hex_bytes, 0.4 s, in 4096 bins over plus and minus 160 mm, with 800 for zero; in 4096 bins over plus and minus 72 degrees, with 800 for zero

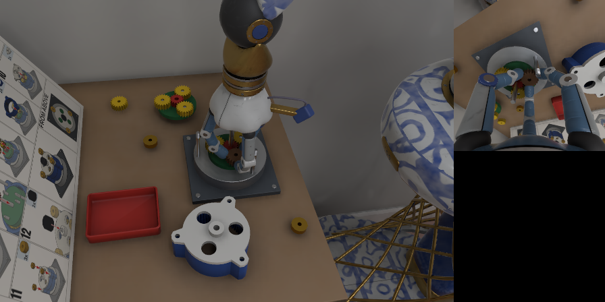R 41 504 434, 0 100 0, -68 0 -73, 24, tips 0 -20 146, 17 10 146, -18 10 146. Base. Camera 565, 4 75 66, 100 -5 0

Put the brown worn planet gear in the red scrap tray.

7FB80C5C97FF7FF7FAEE6800800800800800800800800800800800800
